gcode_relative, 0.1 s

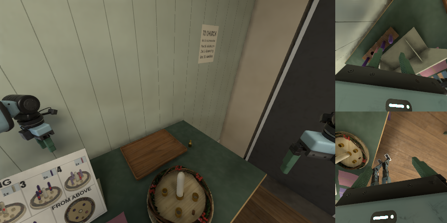R 327 -391 352, 0 0 -100, -30 -96 0, 110. L 517 525 263, 0 0 -100, -36 -93 0, 47. Base. Head 0 29. Camera 111 0 664, 88 0 -48, 0 -100 0

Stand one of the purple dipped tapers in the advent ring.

T2 G91 G1 X0.0 Y0.5 Z-16.4
